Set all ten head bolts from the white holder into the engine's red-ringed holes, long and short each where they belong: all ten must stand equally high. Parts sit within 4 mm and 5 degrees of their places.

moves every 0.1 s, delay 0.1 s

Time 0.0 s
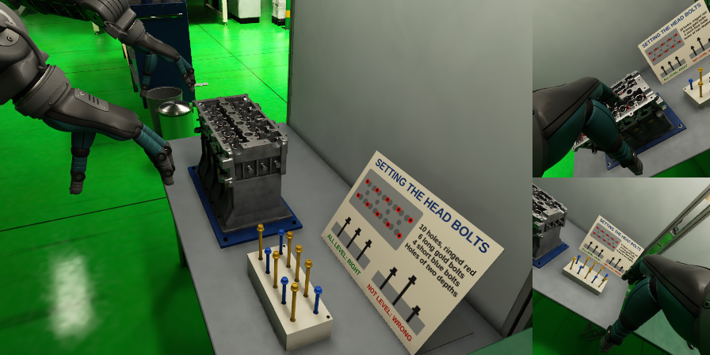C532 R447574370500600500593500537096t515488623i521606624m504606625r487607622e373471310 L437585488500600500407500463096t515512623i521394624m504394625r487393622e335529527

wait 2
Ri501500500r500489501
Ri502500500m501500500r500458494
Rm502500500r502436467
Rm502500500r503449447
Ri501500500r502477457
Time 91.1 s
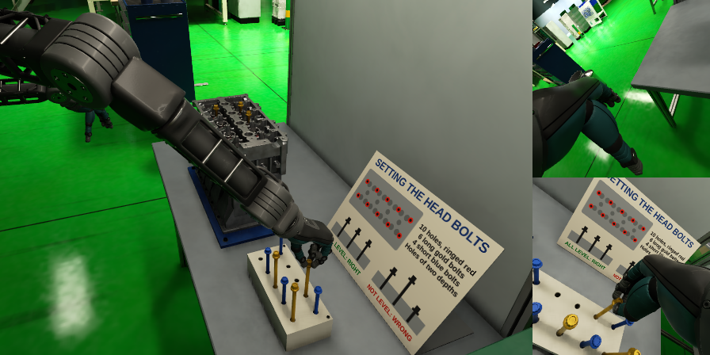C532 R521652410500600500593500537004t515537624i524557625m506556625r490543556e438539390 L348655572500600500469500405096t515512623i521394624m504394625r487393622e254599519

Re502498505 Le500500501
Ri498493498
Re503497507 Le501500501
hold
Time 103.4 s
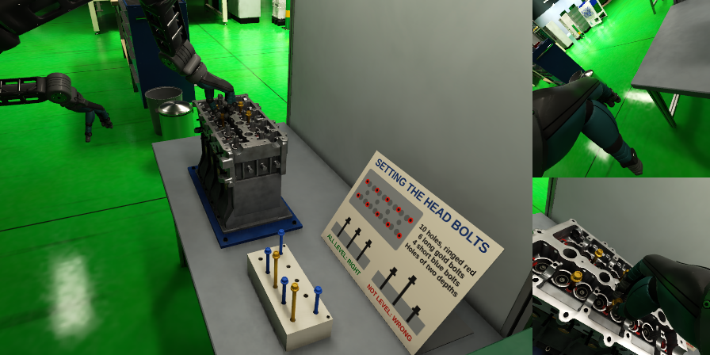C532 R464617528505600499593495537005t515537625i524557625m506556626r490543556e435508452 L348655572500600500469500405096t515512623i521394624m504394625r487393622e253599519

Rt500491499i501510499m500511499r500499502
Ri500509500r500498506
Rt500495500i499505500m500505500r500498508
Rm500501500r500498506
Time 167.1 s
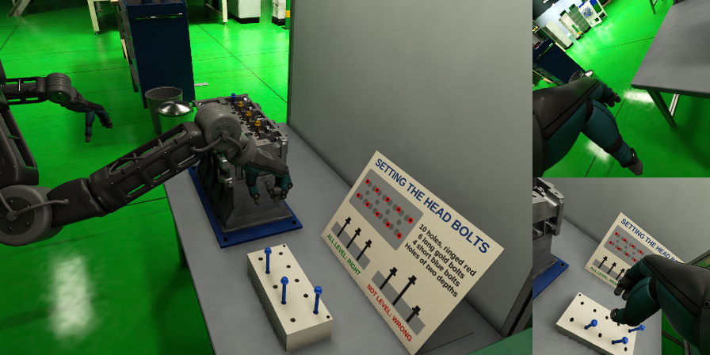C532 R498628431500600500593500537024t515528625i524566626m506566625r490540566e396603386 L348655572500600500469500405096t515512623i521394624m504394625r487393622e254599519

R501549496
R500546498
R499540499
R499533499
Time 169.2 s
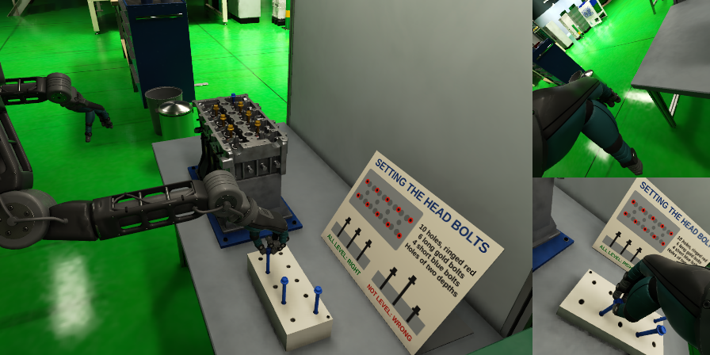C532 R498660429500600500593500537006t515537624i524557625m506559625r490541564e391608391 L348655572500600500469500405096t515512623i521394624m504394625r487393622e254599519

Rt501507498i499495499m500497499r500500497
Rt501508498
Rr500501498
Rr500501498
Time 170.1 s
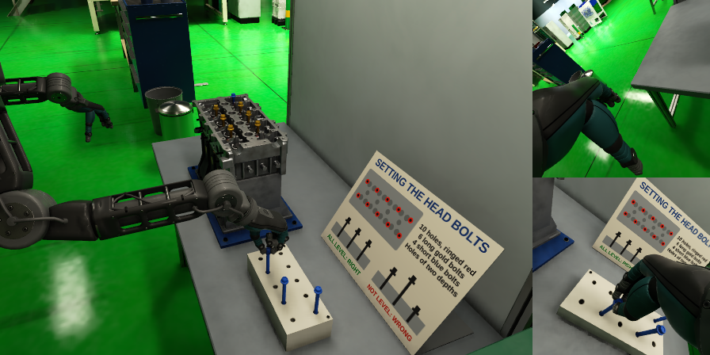C532 R498660429500600500593500537005t515538624i524556626m506559625r490542558e391608391 L348655572500600500469500405096t515512623i521394624m504394625r487393622e254599519

R502475500
R502467500
R501462501t502514495m499492496r500500499
R500457502
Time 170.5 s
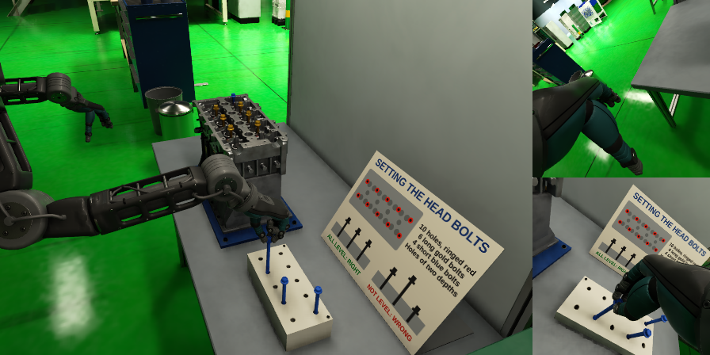C532 R499651429500600500593500537004t514538624i524556625m506559625r490543557e392607389 L348655572500600500469500405096t515512623i521394624m504394625r487393622e253599519

R500455503
R500455506
R500456511
R500459518
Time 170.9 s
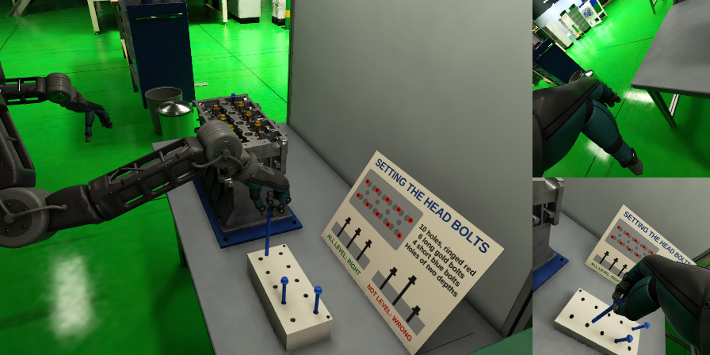C532 R499631430500600500593500537004t514538624i524556625m505559625r490543556e395604387 L348655572500600500469500405096t515512623i521394624m504394625r487393622e253599519

R502460523
R502463527
R503464529
R502464529
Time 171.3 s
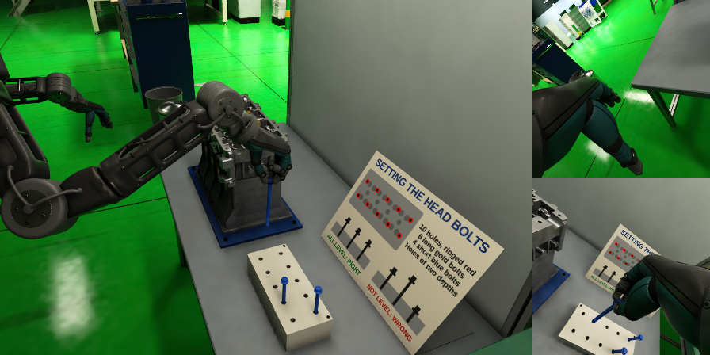C532 R499617438500600500593500537004t514538624i524556625m505559625r490543556e403601389 L348655572500600500469500405096t515512623i521394624m504394625r487393622e253599519

R502463528
R502463527
R501464527t503513496m500491496r500500499
R501464527
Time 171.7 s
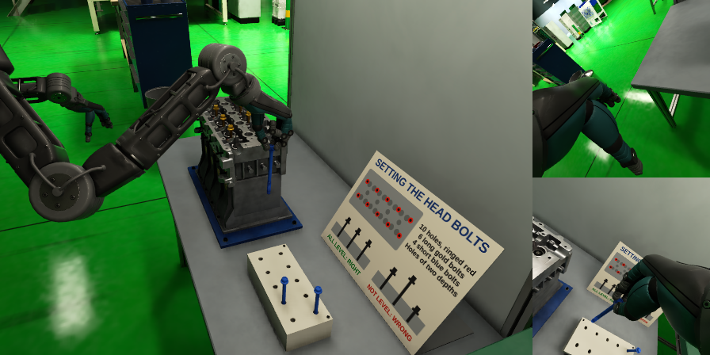C532 R500600451500600500593500537004t514538624i524556625m505559625r490543556e413597394 L348655572500600500469500405096t515512623i521394624m504394625r487393622e254599519

R500464528e525480510
R498466531500500499500
R495470534
R490476538
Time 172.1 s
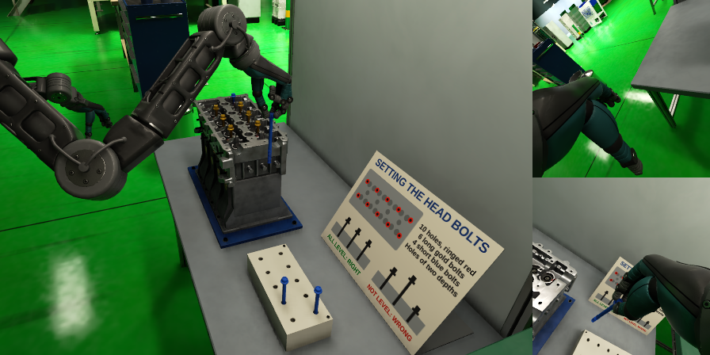C532 R499586463501600500593499537004t514538624i524556625m506558625r490543555e423589398 L348655572500600500469500405096t515512623i521394624m504394625r487393622e254599519

R487482540
R484490540501500500500
R482496540
R480500541e511488510
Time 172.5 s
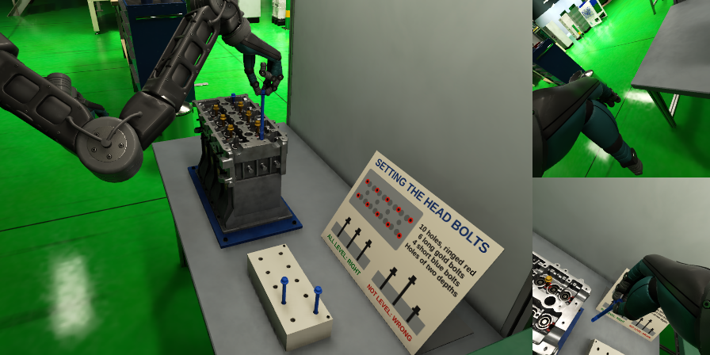C532 R494580479501600500593499537004t514538624i524556625m506558625r490543555e431582404 L348655572500600500469500405096t515512623i521394624m504394625r487393622e254599519

R479500541
R479500541501500499500
R479500541
R479501541
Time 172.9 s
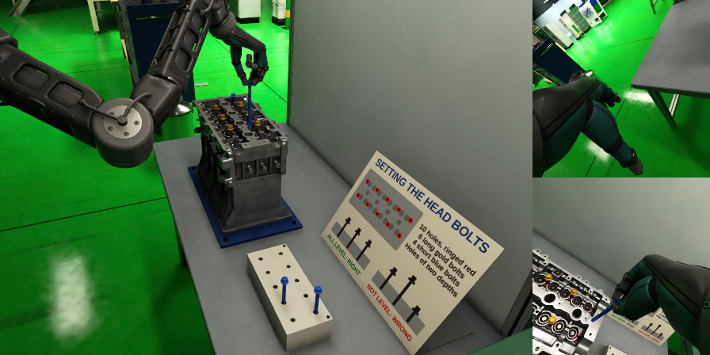C532 R485580496502600501593498537004t514538624i524556625m506558625r490543555e435577410 L348655572500600500469500405096t515512623i521394624m504394625r487393622e253599519

R480499540
R480498540
R479499540
R478500541
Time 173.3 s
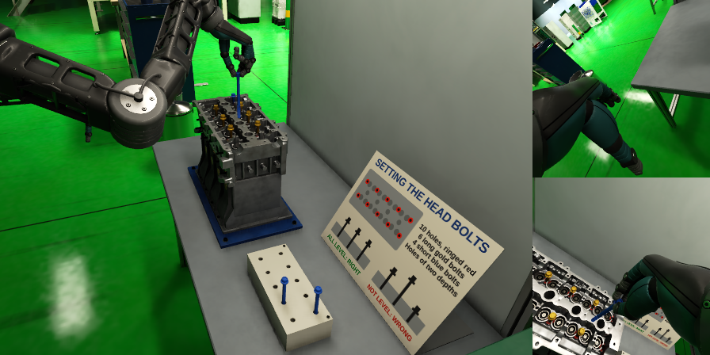C532 R477580513502600501593498537004t514538624i524556625m506558625r490543555e439572420 L348655572500600500469500405096t515512623i521394624m504394625r487393622e254599519

R477500542
R477500541
R478501540
R478501540500500499500
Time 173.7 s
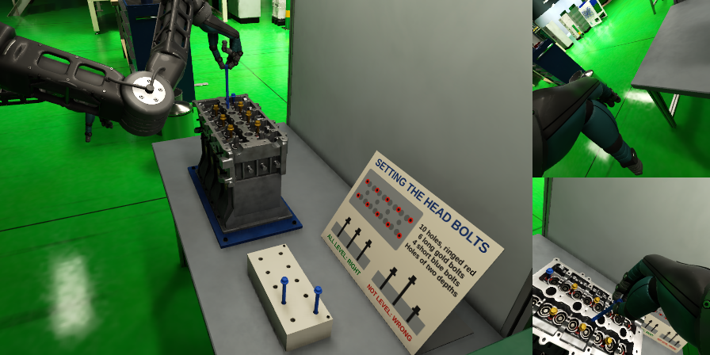C532 R469580527502600501593498537004t514538624i524556625m506558625r490543555e438574436 L348655572500600500469500405096t515512623i521394624m504394625r487393622e254599519

R478500540
R480499540
R482500539
R482500540
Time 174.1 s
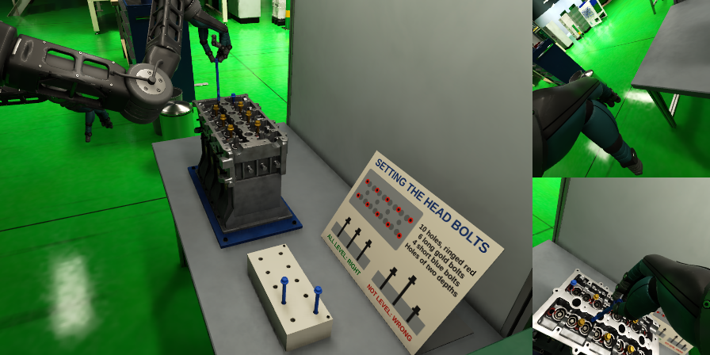C532 R459580546502600501593497537004t515538624i524556625m506558625r490543555e433575453 L348655572500600500469500405096t515512623i521394624m504394625r487393622e254599519

R481501540
R482504538
R484509534
R489514522
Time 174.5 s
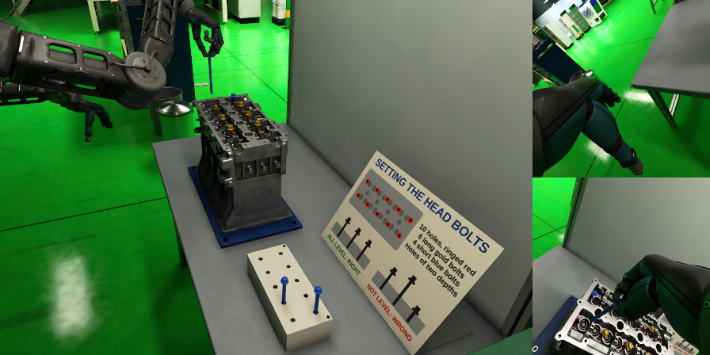C532 R452581561502600500593498537004t515538624i524556625m506558625r490543555e426573468 L348655572500600500469500405096t515512623i521394624m504394625r487393622e253599519

R494518511
R499517502
R500512500
R500505500
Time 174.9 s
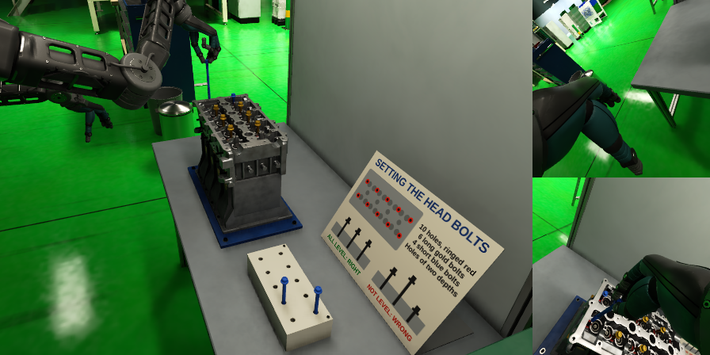C532 R449588566503600501593497537004t515538624i524556625m506558625r490543555e422574472 L348655572500600500469500405096t515512623i521394624m504394625r487393622e253599519

hold
hold
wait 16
R500502500
R500504500
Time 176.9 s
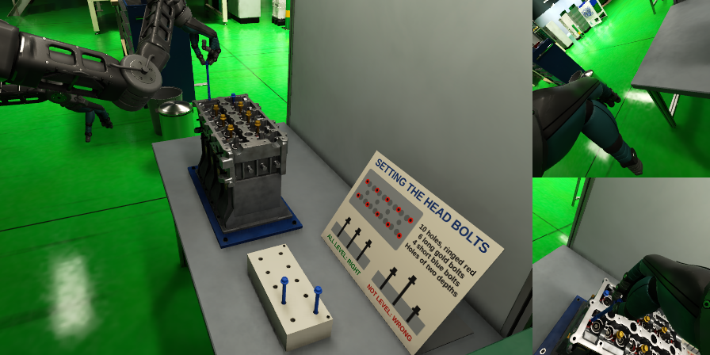C532 R449589566503600501593497537004t515538624i524556625m506558625r490543555e422575471 L348655572500600500469500405096t515512623i521394624m504394625r487393622e253599519

R500506500
R499508499499500499500
R499509499
R499509500i499494498m500491495
